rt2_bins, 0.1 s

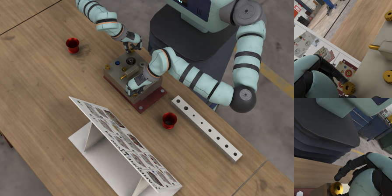R 333 -83 922, 0 0 -100, -68 73 0, 10, tips 4 23 105, 21 54 105, 6 37 63. L 478 58 921, 0 0 -100, -91 42 0, 13, tips 12 -21 104, 13 -58 105, 5 -36 62. Base. Camera 1057 512 2143, -42 -29 -86, -65 76 6

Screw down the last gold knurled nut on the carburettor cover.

0 128 128 128 128 128 128 229 127 129 128 130 127 128 128 128 128 128 128 128 128 128 128 214 128 128 128 128 128 128 128 128 128 128 128 128
